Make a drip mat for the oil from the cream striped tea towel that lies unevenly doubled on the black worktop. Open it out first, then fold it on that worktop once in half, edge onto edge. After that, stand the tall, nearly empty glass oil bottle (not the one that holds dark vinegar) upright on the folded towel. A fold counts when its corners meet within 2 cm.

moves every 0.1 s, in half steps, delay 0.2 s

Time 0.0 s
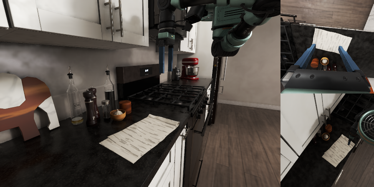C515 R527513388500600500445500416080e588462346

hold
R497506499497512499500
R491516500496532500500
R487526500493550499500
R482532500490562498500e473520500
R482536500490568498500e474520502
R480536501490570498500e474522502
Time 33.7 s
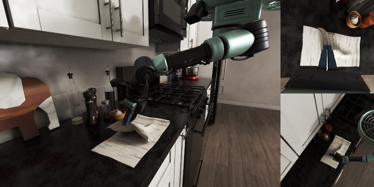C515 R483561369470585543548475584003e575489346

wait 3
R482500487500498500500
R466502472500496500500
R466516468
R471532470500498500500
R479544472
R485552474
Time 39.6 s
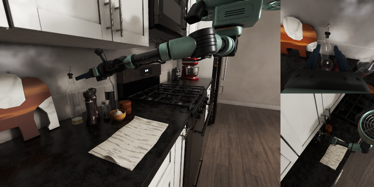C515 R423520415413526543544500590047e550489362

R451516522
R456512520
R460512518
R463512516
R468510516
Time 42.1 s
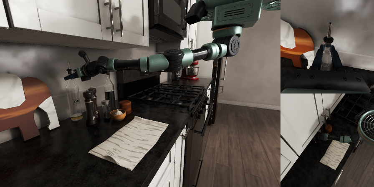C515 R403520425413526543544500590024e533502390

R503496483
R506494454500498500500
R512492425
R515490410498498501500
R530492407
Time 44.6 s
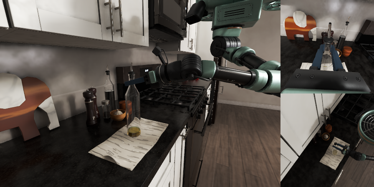C515 R486523384420526555557500582024e611520348

R500500500
R500504500
R501508497
R501508497
R500506500
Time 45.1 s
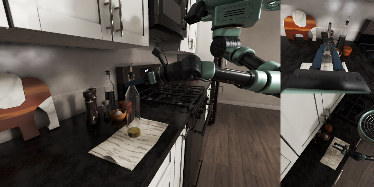C515 R486524384421526555557500582024e611521349

R501506502
R501506502
R502506499
R502508499
R500498500
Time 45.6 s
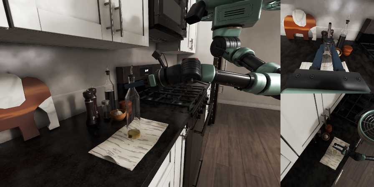C515 R486526384420526555557500582024e611522349

hold
hold
hold
hold
hold
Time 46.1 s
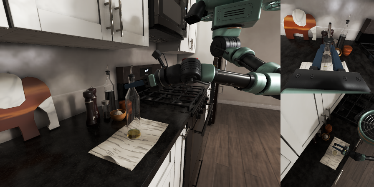C515 R486526384421526555557500582024e611522349

R500500500500500500528
hold
hold
hold
hold
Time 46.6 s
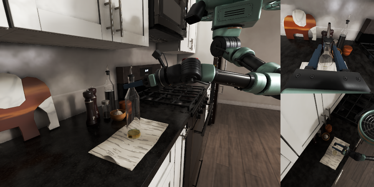C515 R486526384421526555557500582045e611522349

hold
R507498496
R525492483
R541486471500500500504
R553484463
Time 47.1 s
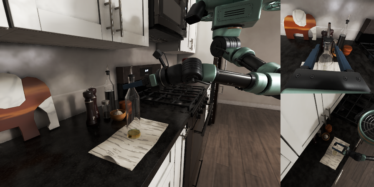C515 R487526383421526555557500582052e612522349

R560482459500500500503
R564478457
R563480455
R553484463
R537488475
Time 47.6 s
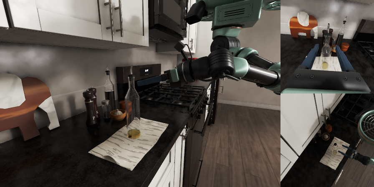C515 R503520372420526555557500582058e624522353

R518494487
R504498496
hold
hold
hold
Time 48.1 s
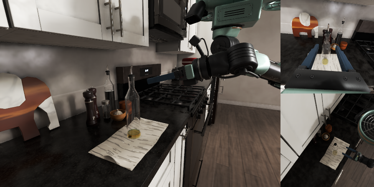C515 R510518367420526555557500582058e630522355

hold
hold
hold
hold
hold
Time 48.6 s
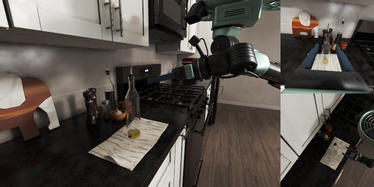C515 R510518367420526555557500582058e630522355

hold
hold
hold
hold
hold
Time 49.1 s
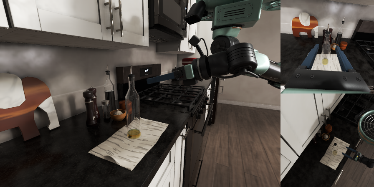C515 R510518367420526555557500582058e630522354

done
